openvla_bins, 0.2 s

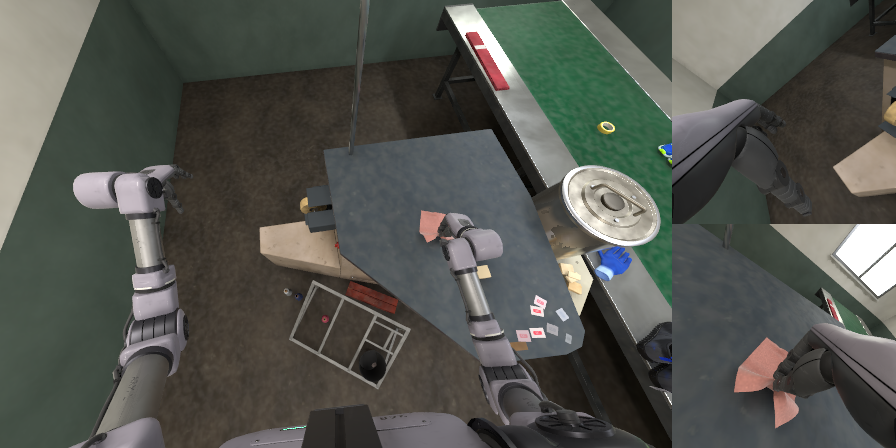R 382 28 809, 0 36 93, 11 -93 36, 0, tips 15 39 126, 21 50 126, 5 48 126, -11 47 122, -28 48 109. L -463 -96 678, 0 36 93, 9 93 -36, 96, tips 15 12 123, 26 -105 124, 5 -106 125, -16 -106 122, -40 -102 103. Base. Camera 1834, 0 -36 -93

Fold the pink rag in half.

128 128 128 128 128 128 0 128 128 128 128 128 128 128 128 128 128 128 128 128 128 128 128 128 128 128 128 128 255 128 128 128 128 128 128 128 128 128 128 128 128 128 128 128 128 128 128
